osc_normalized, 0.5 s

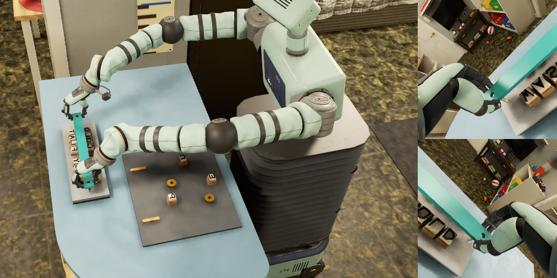R 744 -151 71, 0 0 -100, 100 0 0, 23, tips 12 20 104, 18 56 105, 3 56 105. L 741 139 73, 0 0 -100, -100 0 0, 23, tips 13 -22 104, 19 -58 105, 4 -58 105. Base. Camera 764 1157 1308, -25 -65 -72, -96 28 8

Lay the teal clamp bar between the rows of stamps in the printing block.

[-0.006, -0.009, -0.028, 0.000, 0.000, 0.000, 0.80, 0.000, 0.000, 0.000, 0.000, 0.000, 0.000, 0.000, 0.000, 0.000, 0.001, -0.008, -0.040, 0.000, 0.000, 0.000, 0.79, 0.006, 0.000, 0.006, 0.000, 0.000, 0.000, 0.000, 0.000, 0.000, 0.000, 0.000, 0.000]
